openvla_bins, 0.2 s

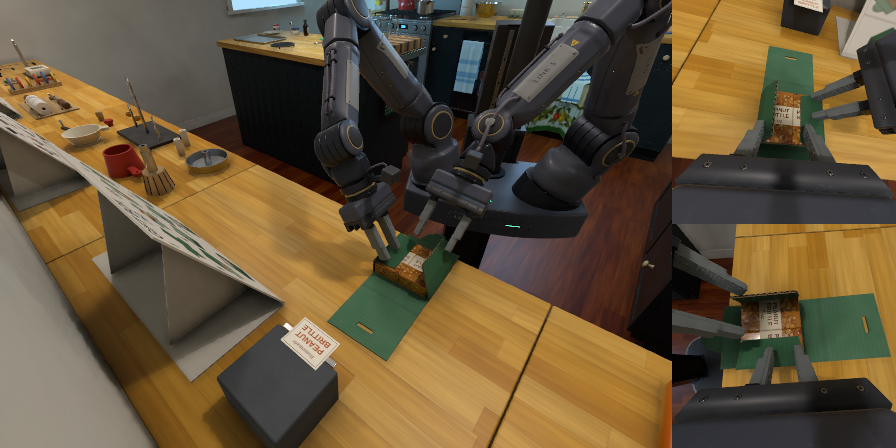R 104 48 649, 44 86 25, -62 50 -61, 28. L 191 26 638, -46 88 11, -78 -46 43, 56. Base. Camera 1374, -3 -78 -62

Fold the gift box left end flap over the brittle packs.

128 128 128 128 128 128 66 122 131 137 112 129 125 129 128 128 128
